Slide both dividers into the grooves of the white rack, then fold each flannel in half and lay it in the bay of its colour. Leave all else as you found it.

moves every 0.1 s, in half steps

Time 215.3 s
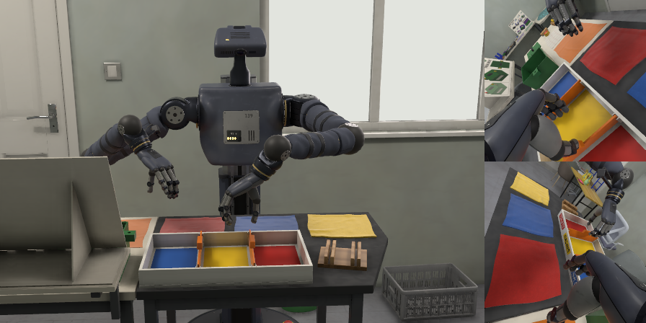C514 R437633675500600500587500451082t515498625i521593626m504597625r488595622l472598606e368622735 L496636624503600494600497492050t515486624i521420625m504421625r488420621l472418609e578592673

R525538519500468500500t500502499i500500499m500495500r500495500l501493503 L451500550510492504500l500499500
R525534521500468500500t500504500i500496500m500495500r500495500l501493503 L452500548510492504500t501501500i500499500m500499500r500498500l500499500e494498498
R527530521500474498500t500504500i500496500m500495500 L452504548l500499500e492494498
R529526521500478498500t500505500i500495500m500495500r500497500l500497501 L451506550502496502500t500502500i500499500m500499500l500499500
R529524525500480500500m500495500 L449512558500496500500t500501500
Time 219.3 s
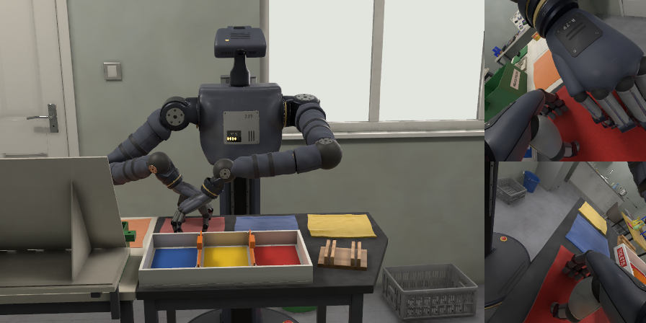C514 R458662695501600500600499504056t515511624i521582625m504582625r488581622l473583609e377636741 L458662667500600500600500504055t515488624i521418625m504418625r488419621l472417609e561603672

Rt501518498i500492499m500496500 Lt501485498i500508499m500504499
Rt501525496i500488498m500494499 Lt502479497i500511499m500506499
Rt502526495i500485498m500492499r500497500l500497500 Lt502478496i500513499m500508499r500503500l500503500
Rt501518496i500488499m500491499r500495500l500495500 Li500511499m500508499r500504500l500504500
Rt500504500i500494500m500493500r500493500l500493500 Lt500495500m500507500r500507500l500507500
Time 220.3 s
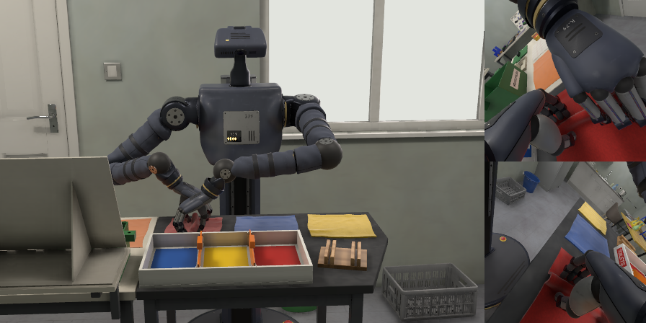C514 R458662695501600500600499504030t515526623i521570625m504573625r488574622l473576609e377636741 L459662667500600500600500504031t515475624i521430625m504427625r488427621l472424609e562603672

Rt500488502i500507501m499503501 Lt499511501i501493501m500497501
R498504500t500489501i500507501 Lt499510500i501493500
Rt500489501i500506501m499503501 Li501493500m500497501
Rm500503501 Lt500507500
Rt500492500i501506500m500503501 Lm500496500
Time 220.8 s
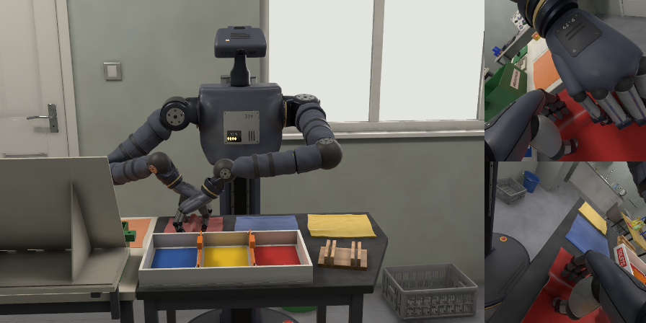C514 R458662695501600500600499504040t515519624i521574625m504574625r488575622l473577609e377636741 L459662667500600500600500504043t515484624i521424625m504427625r488425621l472423609e562603672

Rt500497500i500502500m500502500r500497500l500497500 Lt500498500i500501500m500500501r500502500l501502500
Rt500506499i500496499m500499500r500493500l500493500 Lt501489499i499504500m500502500r500506500l501505500
Rt501516498i500491499m500497500 Lt502476496i499511499m500506499
Rt502525495i500486498m500494499 Lt503466490i499517496m500509497
Rt503531491i500484497m500492498 Lt503471490i500517496m500511497r500504500l500504500
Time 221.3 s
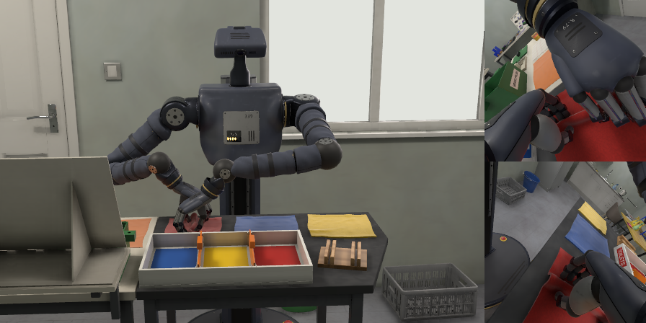C514 R458662695501600500600499504019t516534622i521566624m504572625r488568622l472571609e377636741 L459662667500600500600500504008t517458619i520436623m504432623r488431621l473428609e561603672

Rt502524491i499486496m500490497r500497500l500497500 Lt501485495m500509498r500505500l500506500
Rt501509497i500492498m500493499r500495500l500495500 Lt500501502i500504500m500505500r500506500l500506500
Rt500498502i500496500r500495500l500494500 L500500500t499505503i500502500m500502501r500505500l500505500
Rt499495503i500498500m500499501r500496500 Lt499507504i500502501r500505500l500505500
Ri500497500m500498501r500496500l500496500 Lt499507503i500501501m500501501
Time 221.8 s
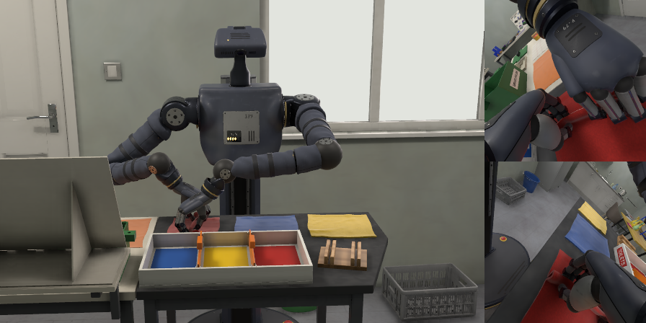C514 R458663695501600500600499504006t516542620i521561624m504564624r488563622l472564609e377636741 L459662667500600500600500504006t516459621i521438624m504438624r488439621l473437609e561603672

Rt499496502 Lr500503500l500503500
Rt500500501i500496499m500498500l500498500 Lt500501501i500502500m500503501r500503500l500503500
Rt501509497i500492498m500495499r500498500l500498500 Lt500496499i500504499m500504500
Rt501513495i500490498m500494499r500498500 Lt501492497i500506498m500505499r500502500
Rt502520491i499487496m500492498r500498500l500498500 Lt502483493i500511496m500507497r500502500l500502500
Rt502520490i499486495m501493498r500498500l500498500 Lt502481492i499512496m500507497
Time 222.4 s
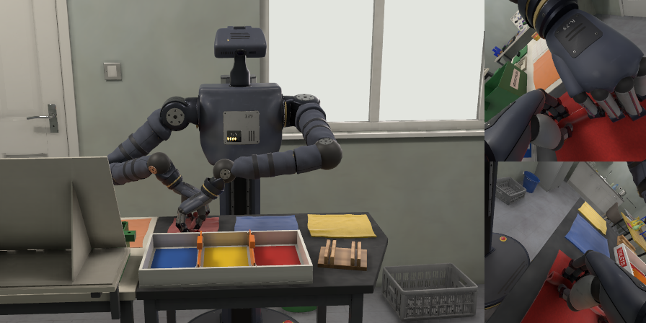C514 R458662695501600500600499504001t516543621i521559624m504560624r488559622l472561609e377636741 L459662667500600500600500504002t516458621i521441624m504441624r488443621l472440609e561603672

Rt503521490i499485494m501493498r500497500l500497500 Lt502480490i499513495m500507497
Ri499484494 Lt502479489i499514495m500507497r500501500l500501500
Rt503521489m500493497 Lm501507498r500502500l500501500
Rt503522489i500483494m500492497r500498500l500498500 Li500515495m501507498l500502500
Lt503478489m501508497
Li499516494m500508497r500502500l500502500
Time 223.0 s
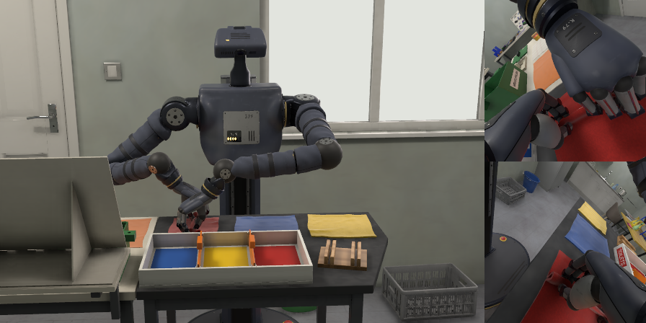C514 R458662695501600500600499504000t517543621i522559625m504558624r488555622l472557609e377636741 L459662667500600500600500504000t517457621i521441624m505443624r488445621l472443609e562603672

Rt502523488i498482493m500492497r500498500 Lt502477489m500508497
Rl501499500 Li499516494m500508497
Lm500508497l500501500
Rt503524488m501492497 Lt503476488i500517494r500501500
Lm500509496l500501500
R498502498 L500500498i498518493m501509496r500502500l500501500
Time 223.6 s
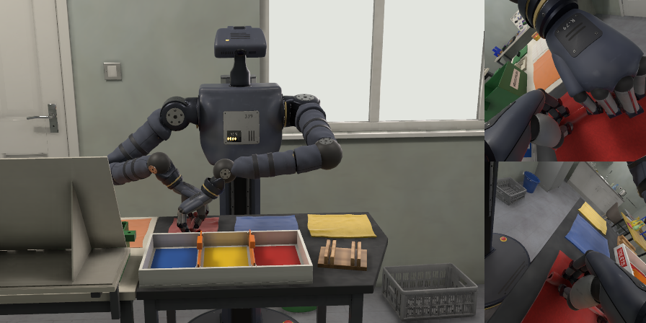C514 R458662695501600500600499504000t516543622i520559625m503557624r488554622l473555609e377636741 L459662667500600500600500504000t517457622i522442625m504445625r488447621l472445609e562603672

R498500498i500481493r500499499l500499500 L500498498t502475487l500502500
R500494498 L500492498
R500486498r500498500 L498486496
R500478498t503525487m501491497l500499500e503502488 L498478494e498480496
R500470496i498481492 L498470494
